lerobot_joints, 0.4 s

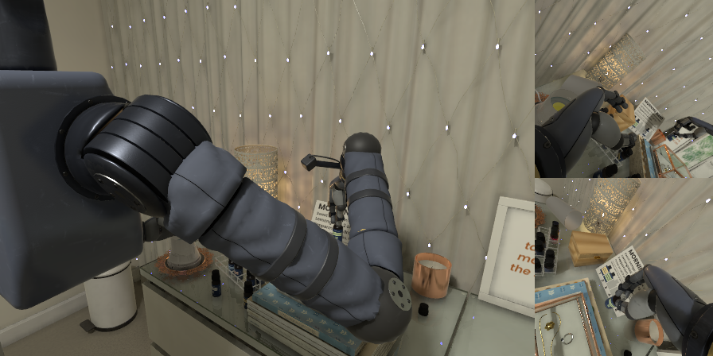R joints 35 39 -20 104 56 -83 -7, 563 -240 216, 2 -1 -100, 81 58 1, 5, tips 16 37 124, 25 55 125, 6 58 126, -10 43 55, -22 42 50. L joints 52 56 -117 123 110 65 30, 417 99 176, 44 -90 -5, -90 -44 -1, 50, tips 15 -15 125, 24 -79 126, 6 -79 126, -10 -40 66, -21 -39 60. Torso joints 750. Base. Camera -145 -527 545, 78 55 -28, 57 -82 -1
{"right_j1.pos": 35.1, "right_j2.pos": 39.0, "right_j3.pos": -19.8, "right_j4.pos": 104.1, "right_j5.pos": 56.0, "right_j6.pos": -83.2, "right_j7.pos": -6.9, "right_grip.pos": 5, "right_thumb_x.pos": 15.7, "right_thumb_y.pos": 36.6, "right_thumb_z.pos": 123.6, "right_index_x.pos": 24.5, "right_index_y.pos": 54.5, "right_index_z.pos": 125.1, "right_middle_x.pos": 6.4, "right_middle_y.pos": 58.5, "right_middle_z.pos": 125.5, "right_ring_x.pos": -10.4, "right_ring_y.pos": 42.9, "right_ring_z.pos": 55.4, "right_little_x.pos": -21.9, "right_little_y.pos": 41.5, "right_little_z.pos": 50.5, "left_j1.pos": 52.4, "left_j2.pos": 56.5, "left_j3.pos": -117.0, "left_j4.pos": 123.4, "left_j5.pos": 110.0, "left_j6.pos": 64.5, "left_j7.pos": 30.1, "left_grip.pos": 52, "left_thumb_x.pos": 15.0, "left_thumb_y.pos": -14.6, "left_thumb_z.pos": 124.7, "left_index_x.pos": 23.6, "left_index_y.pos": -79.4, "left_index_z.pos": 125.5, "left_middle_x.pos": 6.1, "left_middle_y.pos": -79.4, "left_middle_z.pos": 125.5, "left_ring_x.pos": -9.6, "left_ring_y.pos": -40.1, "left_ring_z.pos": 66.1, "left_little_x.pos": -21.2, "left_little_y.pos": -38.9, "left_little_z.pos": 59.7, "t1.pos": 749.9, "forward.pos": 0.0, "left.pos": 0.0, "turn_left.pos": 0.0}

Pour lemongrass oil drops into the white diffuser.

{"right_j1.pos": 38.0, "right_j2.pos": 32.3, "right_j3.pos": -26.5, "right_j4.pos": 115.7, "right_j5.pos": 48.9, "right_j6.pos": -90.3, "right_j7.pos": 7.6, "right_grip.pos": 0, "right_thumb_x.pos": 17.4, "right_thumb_y.pos": 49.4, "right_thumb_z.pos": 119.0, "right_index_x.pos": 22.7, "right_index_y.pos": 48.2, "right_index_z.pos": 122.6, "right_middle_x.pos": 5.5, "right_middle_y.pos": 50.9, "right_middle_z.pos": 122.4, "right_ring_x.pos": -10.7, "right_ring_y.pos": 43.2, "right_ring_z.pos": 55.2, "right_little_x.pos": -21.4, "right_little_y.pos": 41.5, "right_little_z.pos": 50.4, "left_j1.pos": 52.4, "left_j2.pos": 56.5, "left_j3.pos": -117.0, "left_j4.pos": 123.4, "left_j5.pos": 110.0, "left_j6.pos": 64.6, "left_j7.pos": 30.1, "left_grip.pos": 52, "left_thumb_x.pos": 15.1, "left_thumb_y.pos": -14.7, "left_thumb_z.pos": 124.7, "left_index_x.pos": 23.6, "left_index_y.pos": -78.6, "left_index_z.pos": 125.9, "left_middle_x.pos": 6.0, "left_middle_y.pos": -78.9, "left_middle_z.pos": 125.5, "left_ring_x.pos": -9.7, "left_ring_y.pos": -40.1, "left_ring_z.pos": 65.4, "left_little_x.pos": -21.0, "left_little_y.pos": -38.9, "left_little_z.pos": 59.8, "t1.pos": 749.9, "forward.pos": 0.0, "left.pos": 0.0, "turn_left.pos": 0.0}
